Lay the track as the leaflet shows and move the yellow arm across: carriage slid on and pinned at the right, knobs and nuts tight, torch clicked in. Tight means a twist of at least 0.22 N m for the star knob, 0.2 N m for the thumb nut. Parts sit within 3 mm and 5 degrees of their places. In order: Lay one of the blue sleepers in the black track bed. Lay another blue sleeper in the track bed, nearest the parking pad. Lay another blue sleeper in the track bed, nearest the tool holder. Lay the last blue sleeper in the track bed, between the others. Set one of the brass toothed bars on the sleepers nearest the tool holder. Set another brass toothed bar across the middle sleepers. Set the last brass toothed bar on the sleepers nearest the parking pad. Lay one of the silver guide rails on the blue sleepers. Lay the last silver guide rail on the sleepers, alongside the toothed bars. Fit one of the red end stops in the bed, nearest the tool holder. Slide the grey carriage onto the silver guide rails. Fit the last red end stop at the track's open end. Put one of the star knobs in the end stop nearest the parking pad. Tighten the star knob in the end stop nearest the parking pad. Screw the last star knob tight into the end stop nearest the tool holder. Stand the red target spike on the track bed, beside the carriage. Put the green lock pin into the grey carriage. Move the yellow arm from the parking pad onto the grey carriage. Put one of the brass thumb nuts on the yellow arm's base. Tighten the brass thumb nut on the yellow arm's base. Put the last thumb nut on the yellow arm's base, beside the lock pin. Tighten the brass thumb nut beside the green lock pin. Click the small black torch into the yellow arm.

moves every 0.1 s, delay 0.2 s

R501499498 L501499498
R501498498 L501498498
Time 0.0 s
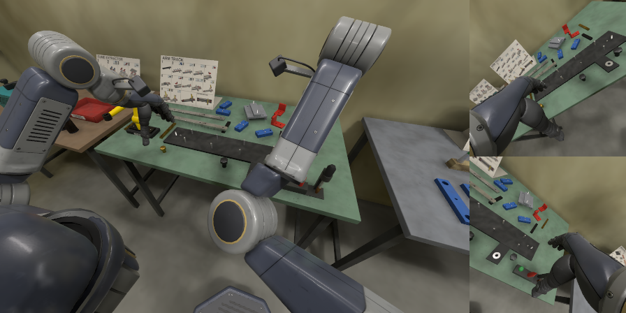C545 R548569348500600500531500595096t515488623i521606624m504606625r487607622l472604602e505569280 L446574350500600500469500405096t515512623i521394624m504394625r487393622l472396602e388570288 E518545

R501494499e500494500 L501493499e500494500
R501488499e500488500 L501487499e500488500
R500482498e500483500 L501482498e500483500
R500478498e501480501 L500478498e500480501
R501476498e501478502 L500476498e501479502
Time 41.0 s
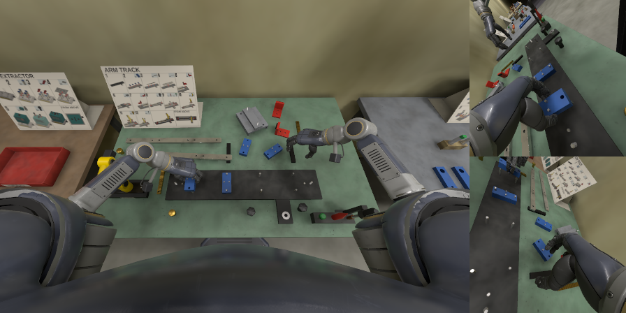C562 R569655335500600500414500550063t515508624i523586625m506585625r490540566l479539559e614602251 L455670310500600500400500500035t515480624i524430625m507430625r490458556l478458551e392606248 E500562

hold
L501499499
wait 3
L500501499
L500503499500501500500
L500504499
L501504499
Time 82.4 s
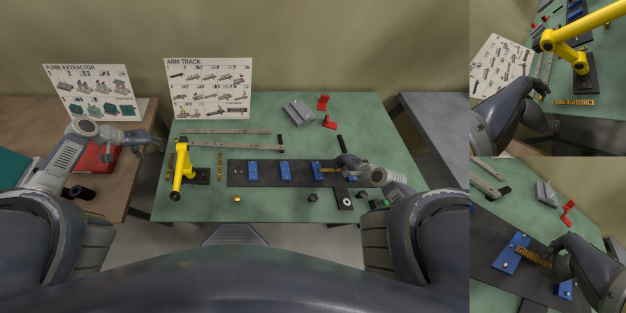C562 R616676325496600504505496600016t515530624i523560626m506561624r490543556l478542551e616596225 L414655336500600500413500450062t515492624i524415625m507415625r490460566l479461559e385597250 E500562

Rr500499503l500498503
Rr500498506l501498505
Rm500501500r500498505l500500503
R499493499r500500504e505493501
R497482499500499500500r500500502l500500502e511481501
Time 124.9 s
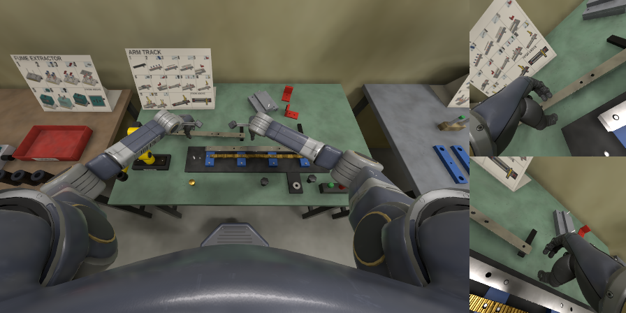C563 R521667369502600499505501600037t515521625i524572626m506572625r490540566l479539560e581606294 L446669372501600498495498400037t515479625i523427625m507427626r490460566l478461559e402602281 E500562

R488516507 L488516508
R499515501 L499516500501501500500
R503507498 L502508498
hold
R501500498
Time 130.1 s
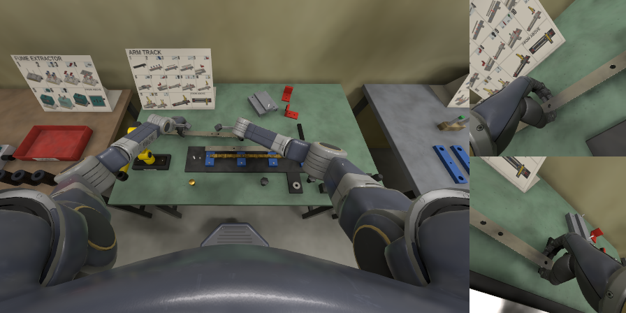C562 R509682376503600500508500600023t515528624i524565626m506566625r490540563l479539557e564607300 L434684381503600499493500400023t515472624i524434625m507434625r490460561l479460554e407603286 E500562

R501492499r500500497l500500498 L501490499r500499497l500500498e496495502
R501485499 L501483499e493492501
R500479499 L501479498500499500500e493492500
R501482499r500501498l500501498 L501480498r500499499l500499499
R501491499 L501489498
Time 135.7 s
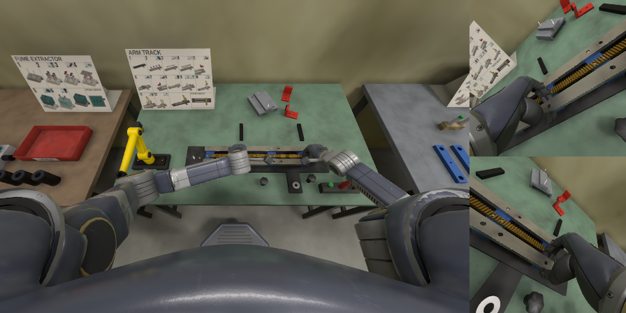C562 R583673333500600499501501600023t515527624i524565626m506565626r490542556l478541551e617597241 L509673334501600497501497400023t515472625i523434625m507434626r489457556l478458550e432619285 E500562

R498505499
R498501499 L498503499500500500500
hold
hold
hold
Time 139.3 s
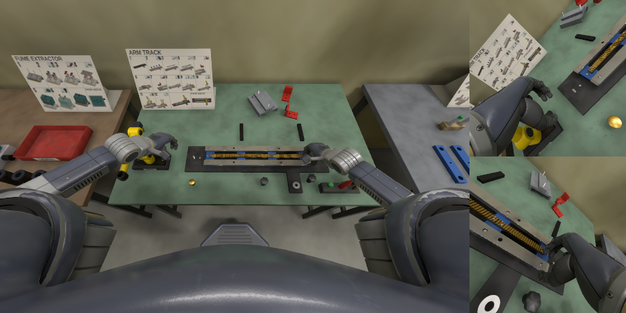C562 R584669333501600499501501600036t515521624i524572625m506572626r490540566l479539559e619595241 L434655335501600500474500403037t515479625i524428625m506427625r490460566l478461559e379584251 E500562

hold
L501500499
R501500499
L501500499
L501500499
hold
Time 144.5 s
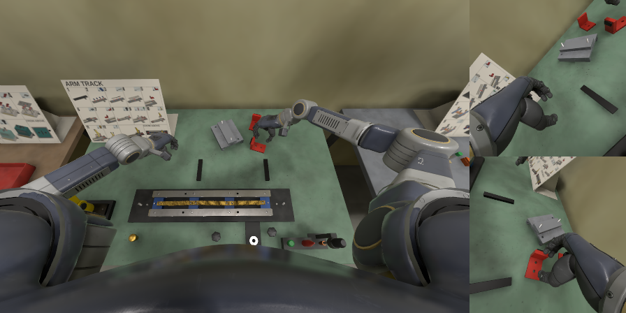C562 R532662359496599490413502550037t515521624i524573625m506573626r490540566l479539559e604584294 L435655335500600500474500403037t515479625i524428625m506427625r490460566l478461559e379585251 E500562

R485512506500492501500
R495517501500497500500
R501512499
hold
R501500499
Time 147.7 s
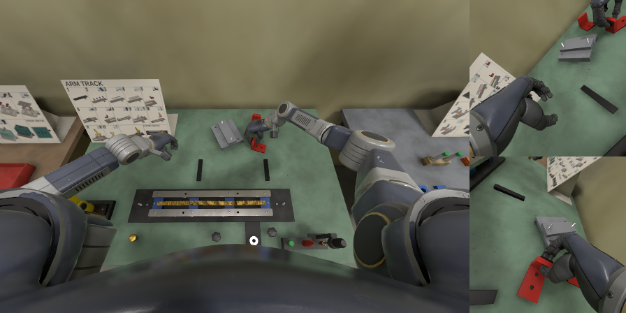C562 R524677363496599488406500534013t515532624i523560625m507560625r490540563l479539557e585595301 L435655335500600500474500403037t515479625i524428625m506427625r490460566l478461559e379585250 E500562

R500482499e507490502
R500480498r500501497l500501498e507490501
R501486498e504494501
Rl500501498e501498501
Rr499501498l500501498
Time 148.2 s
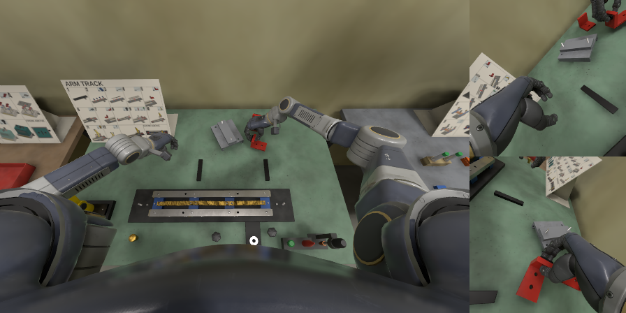C562 R524670363496599489406500534013t515532624i524559625m506560625r490540559l479540554e589592302 L435655335500600500474500403037t515479625i524428625m506427625r490460566l478461559e379585250 E500562

hold
R501498497
R504497482500498500500t503520493r500502499l500501499
R507495465501496500500e525498483
R510493453501494500500e532495477
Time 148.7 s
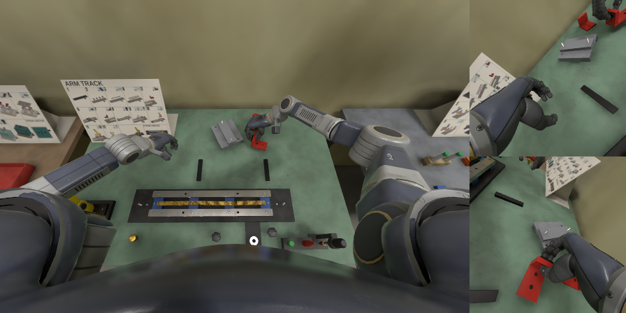C562 R524669362496599489406500533013t515532624i524559625m506560625r490541556l478541552e590591301 L435655335500600500474500403037t515479625i524428625m506427625r490460566l478461559e379584250 E500562

R512492448500494500500e532494475
R513493446500493500500e531494472
R512493446500493500500e528493472
R512493446500493499500e525491472
R512492445500493499500e523490471
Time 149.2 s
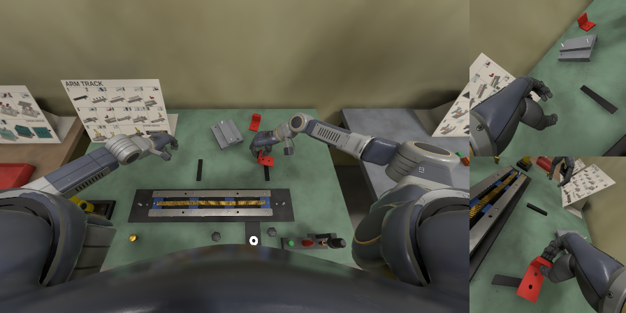C562 R529666339497599490403500524013t516532624i524560625m506559625r490543556l478542551e606589288 L435655335500600500474500403037t515479625i524428625m506427625r490460566l478461559e379585251 E500562

R512492445500493499500e521489471
R513493445500493499500e519489470
R513493446499493500500e517487470
R512494447499493500500e515486470
R510499455500494499500
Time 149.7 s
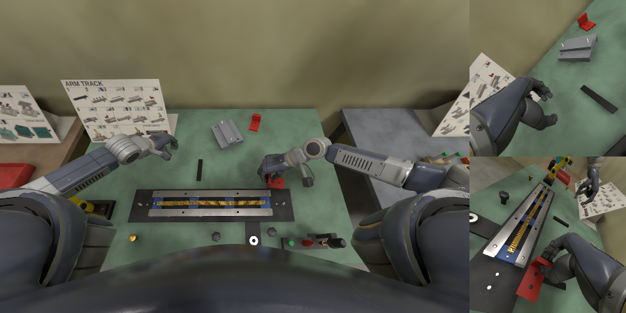C562 R537662306500600491400501510013t516532624i524560625m506559625r490543556l478542551e620583271 L435655335500600500474500403037t515479625i524428625m506427625r490460566l478461559e379584251 E500562

R507504466500495499500
R504510481
R502514493
R500510499
hold
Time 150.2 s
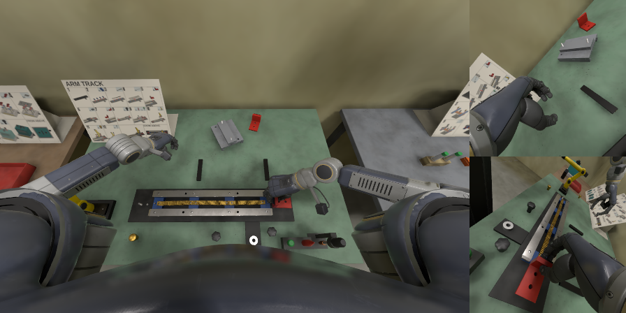C562 R540663289501600491400501502013t516532624i524560625m506559625r490543556l478542551e625579259 L435655335500600500474500403037t515479625i524428625m506427625r490460566l478461559e379585251 E500562

hold
hold
Rt501520493r500498501
hold
hold
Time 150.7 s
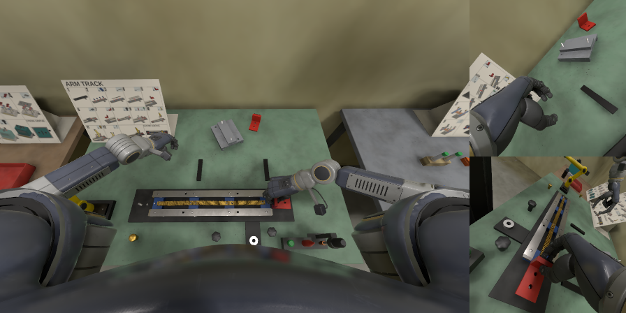C562 R540666288501600491400501502013t516532624i524560625m506559625r490543556l478542551e624581259 L435655335500600500474500403037t515479625i524428625m506427625r490460566l478461559e379585251 E500562

Rr500498501
Rr500498501
Rr500498501
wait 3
R500501499500499500500
R501503499500498500500
R501504499500498500500
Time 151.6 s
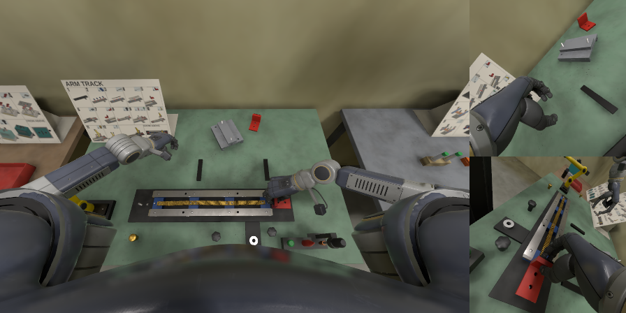C562 R540666288501600490400501502013t516532624i524560625m506559625r490539558l478542551e624581259 L435655335500600500474500403037t515479625i524428625m506427625r490460566l478461559e379585251 E500562

R500504499500498500500
R499504499
R500504499
hold
R500501499
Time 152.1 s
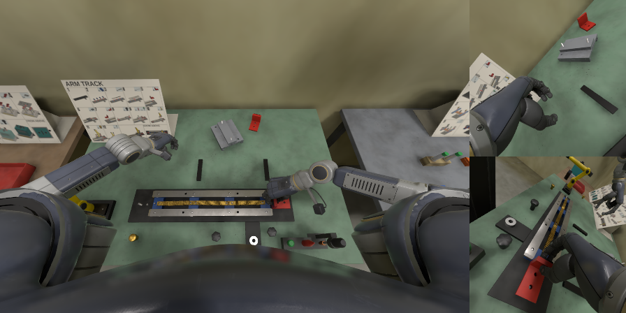C562 R540669288501600490400501498013t516532624i524560625m506559625r490539558l478542551e623583259 L435655335500600500474500403037t515479625i524428625m506427625r490460566l478461559e379585251 E500562

R500500499
hold
hold
R500504499
R501508499
R501509499
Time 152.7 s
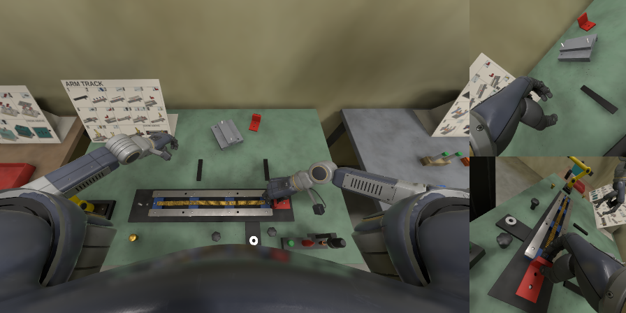C562 R540670288501600490400501498013t516532624i524560625m506559625r490539558l478542551e623583259 L435655335500600500474500403037t515479625i524428625m506427625r490460566l478461559e379585251 E500562

R501509499
R500505499
R500501499
R500501499
hold
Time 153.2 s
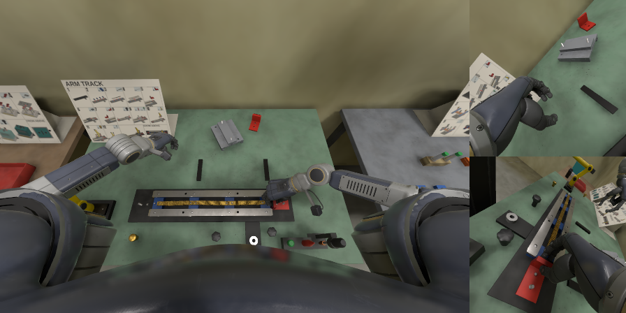C562 R541674288501600490400501498013t516532624i524560625m506559625r490539558l478542551e622586259 L435655335500600500474500403037t515479625i524428625m506427625r490460566l478461559e379585251 E500562

hold
hold
Le505514493
Le511527486
Le515531484
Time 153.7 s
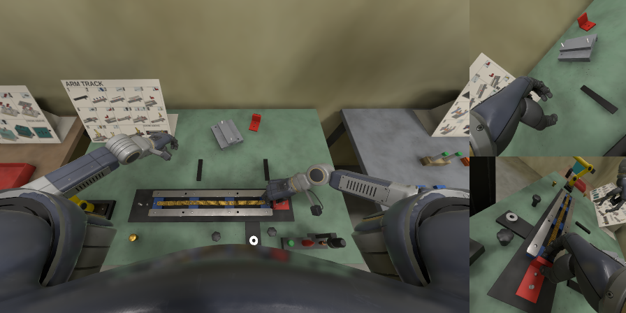C562 R541674288501600490400501498013t516532624i524559625m506559625r490539558l478542551e622586259 L435655335500600500474500403037t515479625i524428625m506427625r490460566l478461559e379585251 E500562

Le518531485
Le521532486
Le523531488
Le525530489
Le522524492
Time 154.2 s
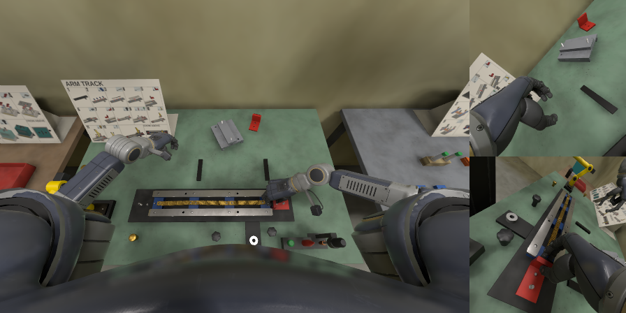C562 R541674288501600490400501498013t516532624i524559625m506559625r490539558l478542551e622586259 L435655335500600500474500403037t515479625i524428625m506427625r490460566l478461559e388601243 E500562

hold
hold
hold
hold
Rt501511497i499495499m500495498r500499500 Lt500507500i500493500m500493500
Rt500501500i500499500m500499500r500499500 Lt500514500i500485500m500485500
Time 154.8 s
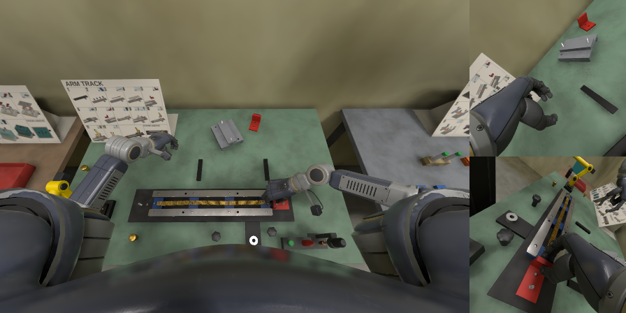C562 R541674288501600490400501498013t516532624i524560625m506559625r490539558l478542551e622586259 L435655335500600500474500403037t515479625i524428625m506427625r490460566l478461559e396610239 E500562

Rt500499500i500501500m500501500r500501500
Rt500498500i500503500m500503500r500501500
Rt500497500i500504500m500504500
Rt500494500i500508500m500509500r500500502l500499501
Rt500493500i500508500m500508500r500500504l500498503
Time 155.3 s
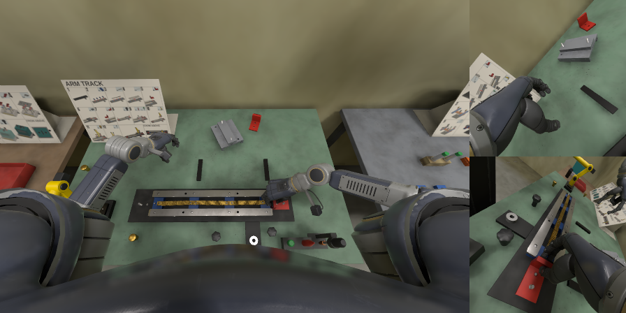C562 R541674288501600490400501498017t516529625i524561625m507561625r490539558l478542551e622586259 L435655335500600500474500403064t515492625i524413625m506413625r490460566l478461559e396610239 E500562

Rt500496500l501498506
Rr500501505l500499503
hold
R500495499r500501503l500500502 L506500503500502500500
R500485499e504489502 L517501512501508501500
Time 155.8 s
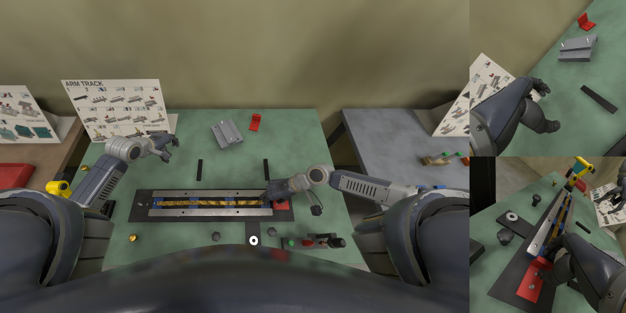C562 R541674288501600490400501498032t515523625i524570626m507570625r490539562l478540556e622586259 L435655335500600500474500403066t515493625i524413625m506413625r490460566l478461559e396610239 E500562

R505478503501502500500r500500502e507483498 L528502521501513501500
R513476512502507500500l500500502 L536502527501515501500
R521479519502511500500 L540502529502517502500
R526484523502514500500 L540501529502518502500
R529488525503516500500l501499501 L540501529502517501500
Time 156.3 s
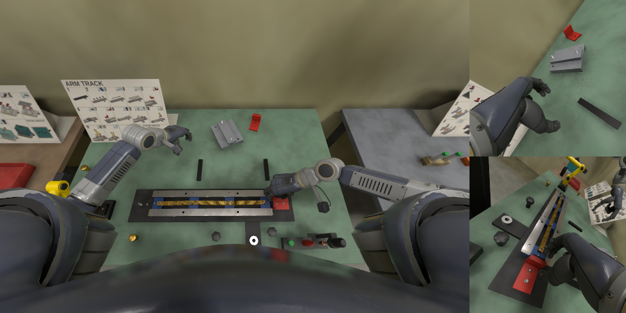C562 R543666291501600492400501503032t515523625i524570626m507570625r490540566l478540558e625580257 L446656344499600501458500409066t515493625i524413625m506413625r490460566l478461559e396609253 E500562

R529490525503516500500 L540501529502517501500
R529490526503516499500e502493487 L539502529503518501500
R529490526503516499500e502491491 L539502529503518501500
R526490524503514500500 L539502529502517502500
R523491521502513500500 L539502530502517502500
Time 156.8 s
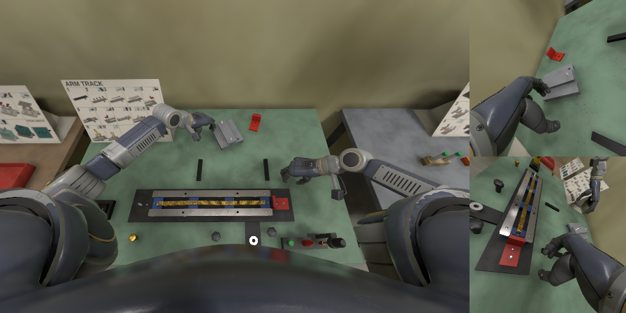C562 R560658307500600497406501535032t515523625i524570626m507570625r490540566l479539560e627575246 L470658362496600505428501431066t515493625i524413625m506413625r490460566l478461559e402604280 E500562

R517493515502509499500 L536504528502517501500
R508497506501504499500 L531508524502515500500
L522512517502510500500
L510517507
L500516501501501500500e509503502
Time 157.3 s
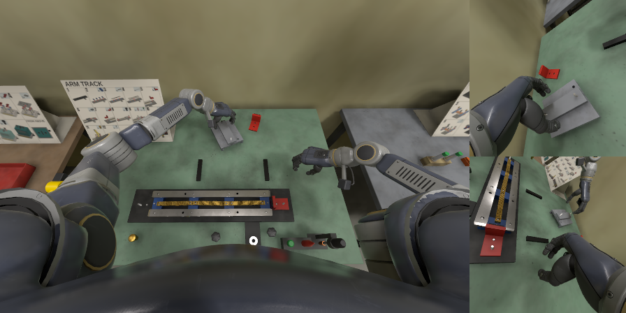C562 R569655315500600500413500550032t515523625i524570626m507570625r490540566l479539560e627573242 L490661377496600508410500456066t515493625i524413625m506413625r490460566l478461559e420598301 E500562

L497509498
L498502499
hold
hold
hold
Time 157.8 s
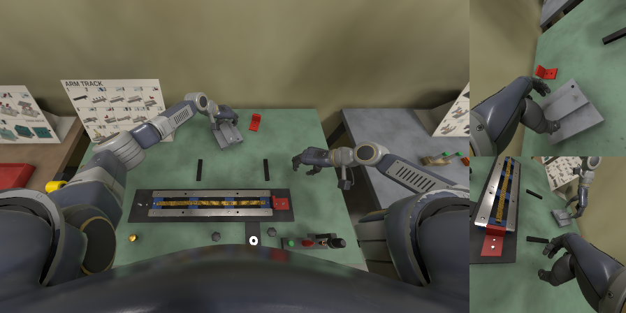C562 R569655315500600500413500550032t515523625i524570626m507570625r490540566l479539560e627573242 L491666379496599509409500458066t515493625i524413625m506413625r490460566l478461559e426599303 E500562

hold
hold
R498499499 L497499498
hold
R498499499
hold
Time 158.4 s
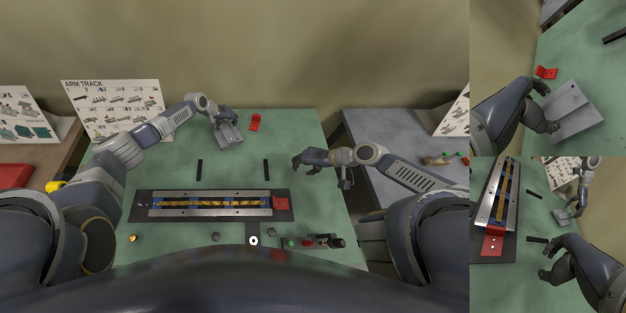C562 R569655315500600500413500550032t515523625i524570626m507570625r490540566l479539560e627573242 L491666379496599509410500457066t515493625i524413625m506413625r490460566l478461559e425599303 E500562

hold
L500506498
L500513497
L500516497
L500516498501500500500
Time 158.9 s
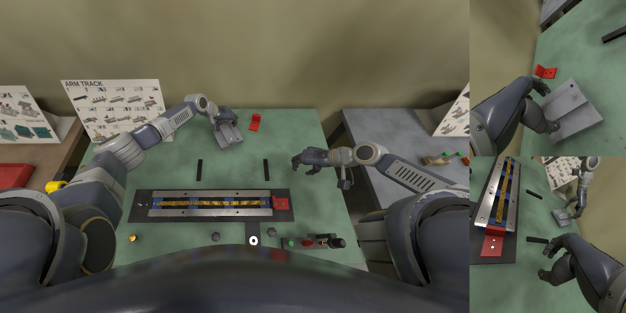C562 R569655315500600500413500550032t515523625i524570626m507570625r490540566l479539560e627573243 L491668378496600509410500457066t515493625i524413625m506413625r490460566l478461559e426599303 E500562

L499517499
L499515499
L499509498
hold
hold
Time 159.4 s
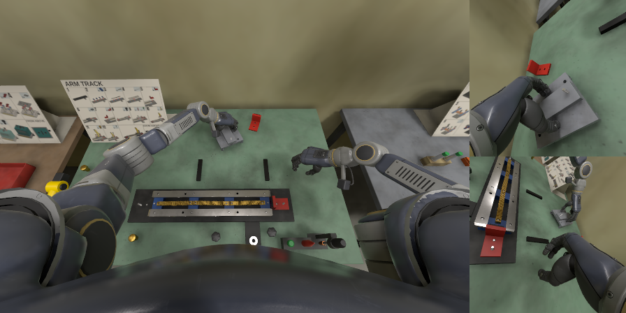C562 R569655315500600500413500550032t515523625i524570626m507570625r490540566l479539560e627573243 L491677378495599510409500458066t515493625i524413625m506413625r490460566l478461559e430603302 E500562

hold
L499500499t500496500i500504500m500504500
Li500505500m500505500
Lt500496500i500505500m500505500
Lt500496500i500505500m500505500
Li500505500m500505500
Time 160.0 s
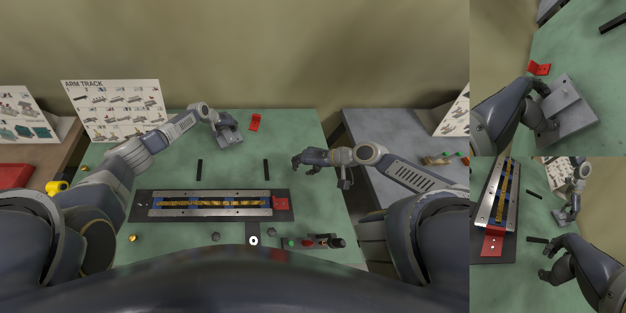C562 R569655315500600500413500550032t515523625i524570626m507570625r490540566l479539560e627573243 L491677378496599510410500457060t515490625i524414625m506416625r490460566l478461559e430603301 E500562

Lt500496500i500505500m500505500
Lt500497500i500505500m500505500
Lt500496500i500505500m500505500
Lt500496500i500505500m500505500
Lt500496500i500505500m500502500
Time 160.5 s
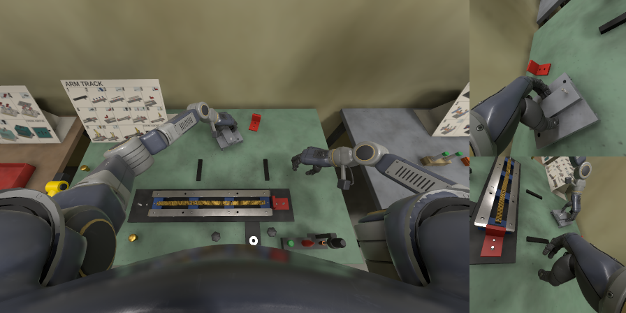C562 R569655315500600500413500550032t515523625i524570626m507570625r490540566l479539560e627573243 L491677378496599510410500457050t515486625i524419625m506424625r490460566l478461559e430603301 E500562

Lt500501500i500505500m500500499
Li500505500
Li500505500
Li500505500
Li500505500m500500501
Lt500499500i500501500
Lt501489498i499505499m500504499r500500499
Lt501479496i499509498m500509497r500500497l501500498
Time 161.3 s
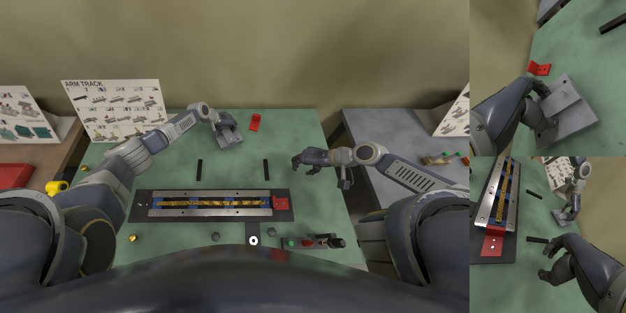C562 R569655315500600500413500550032t515523625i524570626m507570625r490540566l479539560e627573243 L491677378496599510410501457045t515485625i524425626m506424626r490460566l478461559e430603301 E500562

Lt502473494i498513497m499512496
Lt502475494i499513497r500500497l501499497
L498499499t502475494i499515497m499513497r500500497
L498495499t502475494l501500497
L499489499r500500497l500500498
R499499499 L499481500l500500498
L500475500t502474493m500512496r500499497l500500498e491489505
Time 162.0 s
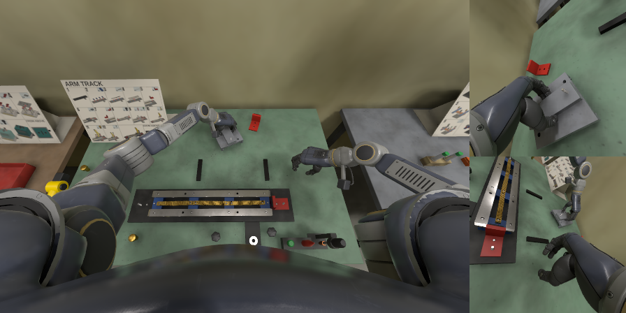C562 R569655315500600500413500550032t515523625i524570626m507570625r490540566l479539560e627573243 L491677378496599510409500458041t515481624i524426625m506426625r490460562l479460556e430603301 E500562

L500478498
Lr500499498l500499498
hold
Lr500499498
hold
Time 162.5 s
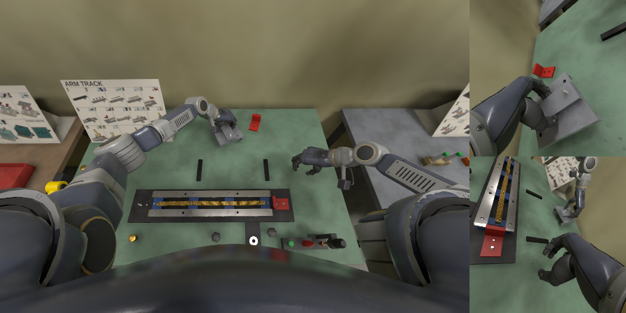C562 R569655315500600500413500550032t515523625i524570626m507570625r490540566l479539560e627572242 L491670378495599510410500457041t515482624i524426625m507426626r490459558l479460553e426600302 E500562

Ll500499499
Lr499499499
L500495498
hold
L500496499
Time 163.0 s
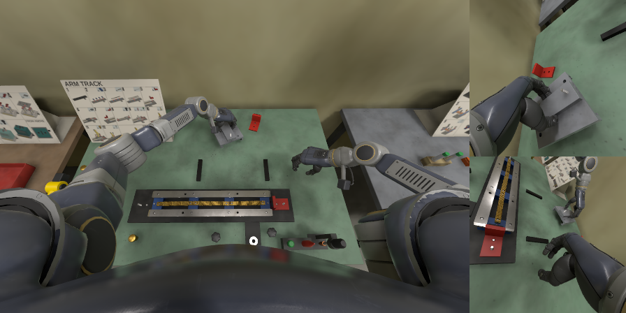C563 R569655315500600500413500550032t515523625i524570626m507570625r490540566l479539560e627573242 L491670378495599509409500457041t515482624i524426625m507426626r490458556l478459551e426600302 E500562

hold
hold
B498498500
B490491500
B479482500
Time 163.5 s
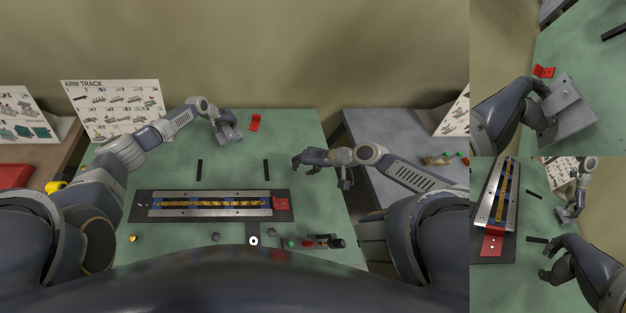C563 R569655315500600500413500550032t515523625i524570626m507570625r490540566l479539560e627573242 L491670378495599509409500457041t515482624i524426625m507426626r490458556l478458551e426600302 E500562

B469474500
B462467500
B458463500
B456461500
B457462500
